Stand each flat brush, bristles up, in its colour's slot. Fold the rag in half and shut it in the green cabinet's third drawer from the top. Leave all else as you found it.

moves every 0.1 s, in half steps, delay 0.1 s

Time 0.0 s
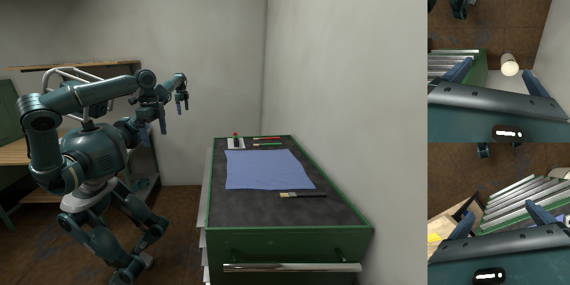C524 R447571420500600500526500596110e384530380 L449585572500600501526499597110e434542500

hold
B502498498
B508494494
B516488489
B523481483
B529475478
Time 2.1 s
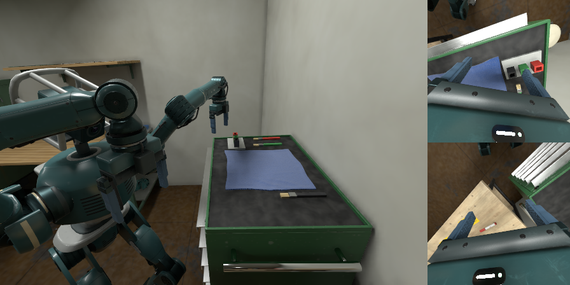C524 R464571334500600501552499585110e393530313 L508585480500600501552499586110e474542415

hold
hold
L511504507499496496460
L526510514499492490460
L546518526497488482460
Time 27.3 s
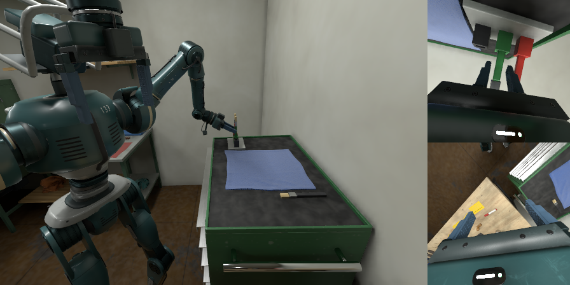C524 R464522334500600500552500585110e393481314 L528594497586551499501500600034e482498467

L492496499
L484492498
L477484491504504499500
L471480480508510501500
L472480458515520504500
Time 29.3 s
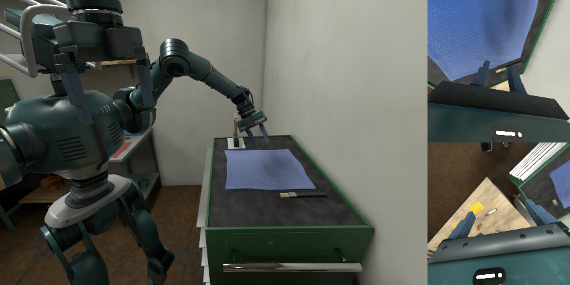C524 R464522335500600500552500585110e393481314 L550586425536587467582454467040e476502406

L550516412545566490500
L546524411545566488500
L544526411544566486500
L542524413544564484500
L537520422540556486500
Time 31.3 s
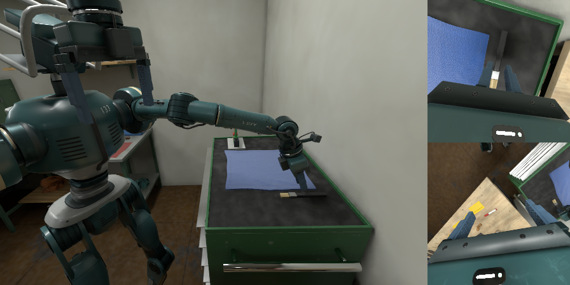C524 R464522334500600500552500585110e393481314 L572604384535594499498500400027e481536392

L510534499
L506520499
L504512499
L502506500
hold
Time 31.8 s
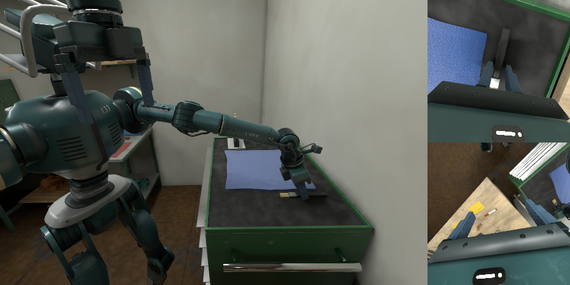C524 R464522334500600500552500585110e393481314 L575614384535594499498500400027e484542394

hold
L500500500500500500473
hold
L500500500
hold
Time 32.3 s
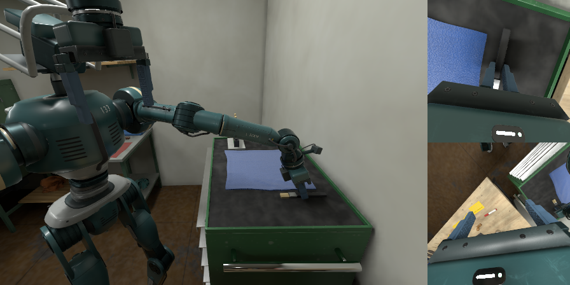C524 R464522334500600500552500585110e393481314 L575614384535594499498500400016e484543394

hold
hold
L500488500
L499474504498498500500
L498458514492490499500
L494452527486478498500e489448495
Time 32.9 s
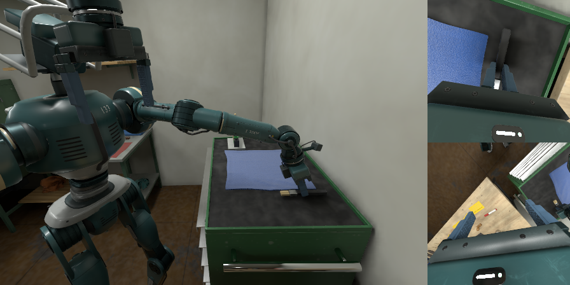C524 R464522334500600500552500585110e393481314 L575611385535594498499498400015e484541394

L492454546475464497500
L491458564467452497500
L489466576461444495500
L488470585457438494500
L486474587455436494500
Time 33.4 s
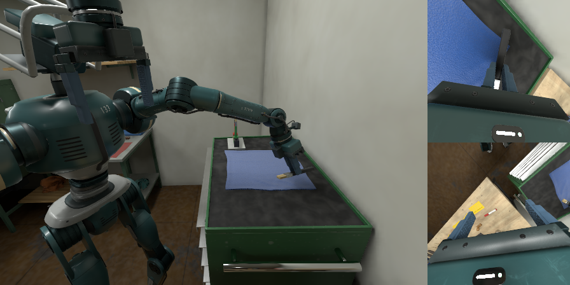C524 R464522334500600500552500585110e393481314 L572600400541590488538471412015e480525394

L482476587455436494500
L476476584455438494500
L470474585452438493500
L461474584451438493500e494458527
L457474583451440495500e493468521
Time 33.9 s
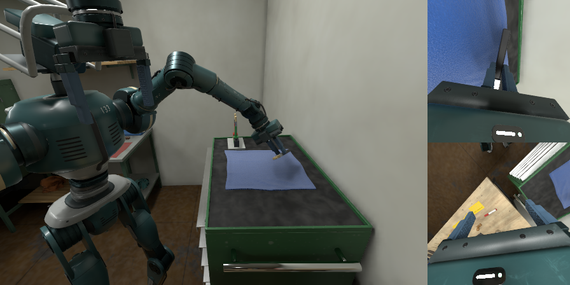C524 R464522334500600500552500585110e393481314 L566593424558579480572439467015e480509403

L457474585451440493500e494464531
L454474587451440493500e496458545
L450476588449442493500e498456555
L449476586446444491500e501458563
L448478586444448490500e503460576
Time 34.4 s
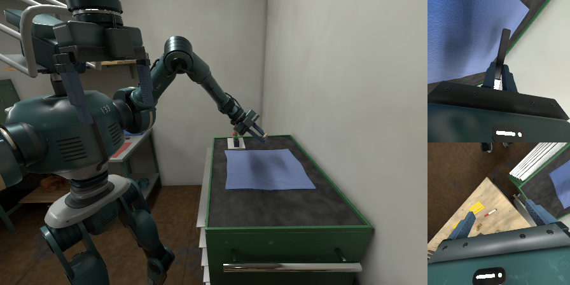C524 R464522335500600500552500585110e393482314 L553586447574565482566436539015e478499413

L444478587442452488500e503462591
L440480587439454486500e501466607
L437482586439456484500e496472616
L439484585441458484500e492480618
L445488582443460486500e486488615
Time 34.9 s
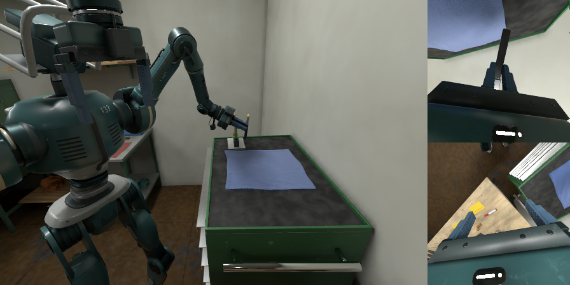C524 R464522335500600500552500585110e393481314 L537580470588546488530467589015e478490439

L457496569452466489500
L469504553462472489500
L485508534477482493500
L497510519490492497500
L501506508496496499500
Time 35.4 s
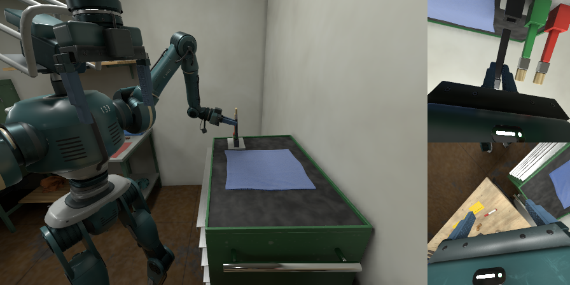C524 R464522335500600500552500585110e393481314 L528580485594535497504499600015e476490462

hold
hold
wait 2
L500502500
L500506500500500502500
L500508502501498504500
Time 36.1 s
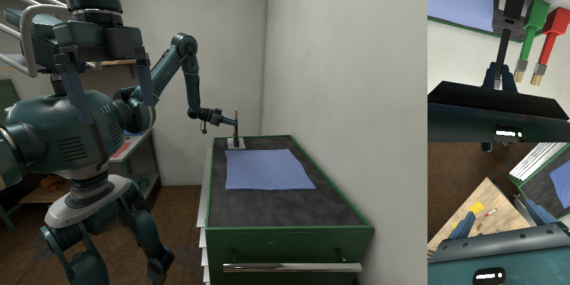C524 R464522334500600500552500585110e393481314 L528581486594535498503500600015e476490463

L500510502
L500512500500500502500
L500512500
L500512500
L500510500
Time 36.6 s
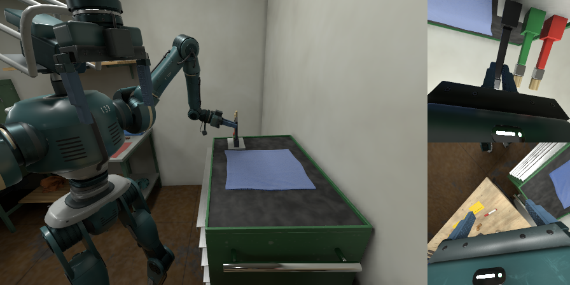C524 R464522335500600500552500585110e393481314 L528584486593537498502500600015e477492464

L500510500
L500512500
L500512500
L500512500
L500512500
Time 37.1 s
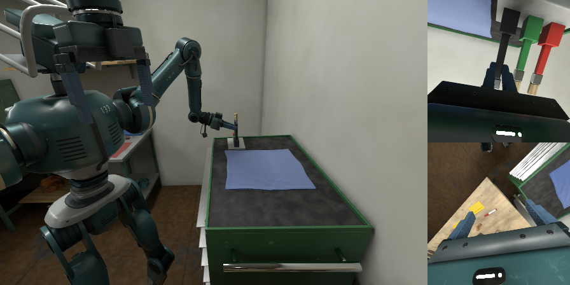C524 R464522335500600500552500585110e393481314 L528587486593537498502500600015e479494466

L500510500
L500510500
L500510500
L500512500
L498512500
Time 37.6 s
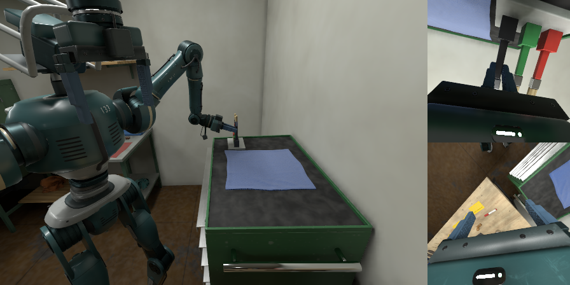C524 R464522334500600500552500585110e393481314 L528590486593537498502500600015e481497468

L498512500
L500512500
L500510500
L500508500
L500506500
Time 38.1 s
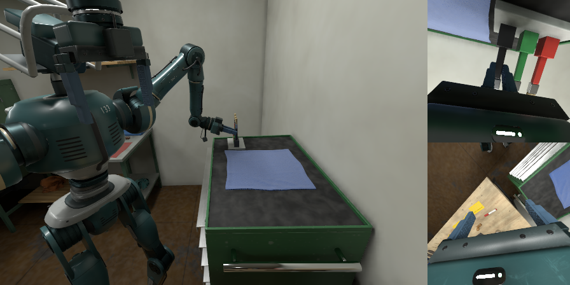C524 R464522334500600500552500585110e393481314 L528593486593537498502500600015e482500470

hold
hold
hold
L500500500500498500519
hold
hold
